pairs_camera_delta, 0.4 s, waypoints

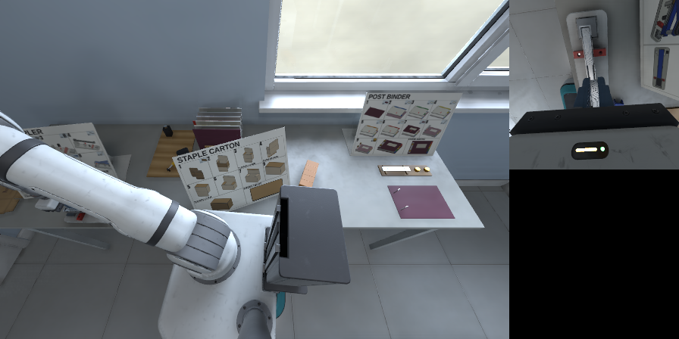R -677 136 735, 0 53 85, 2 -85 53, 12. Base. Head -85 58. Camera 793, 0 -53 -85

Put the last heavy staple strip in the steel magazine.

position x=-9 y=+13 z=+12 rotation rx=-0.1 ry=-0.1 rz=+0.1 grip=-3 | base forward=+0 left=+0 turn_left=+0.0
